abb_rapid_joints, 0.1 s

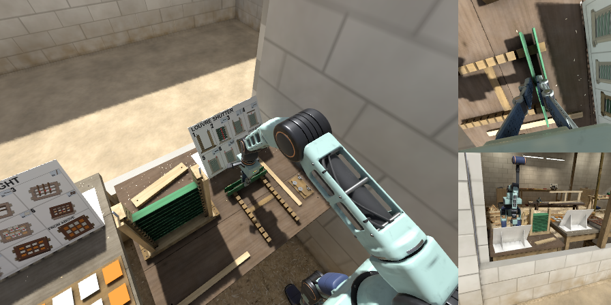R joints 1 73 -9 77 16 33 73, 589 -67 67, -1 0 -100, 100 -1 -1, 12. Torso joints 455. Base. Camera 225 285 948, 50 -34 -79, -55 -83 1
MoveAbsJ [0.9,72.5,-9.1,76.5,16.1,32.6,73.2], vmax, fine, tool0;
g_MoveTo 12.0;
Set_torso [454.7];
Set_base [0.0,0.0,0.0];

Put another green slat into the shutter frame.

MoveAbsJ [1.0,73.6,-9.0,75.7,16.1,32.4,73.2], vmax, fine, tool0;
Set_base [-0.1,0.0,0.0];
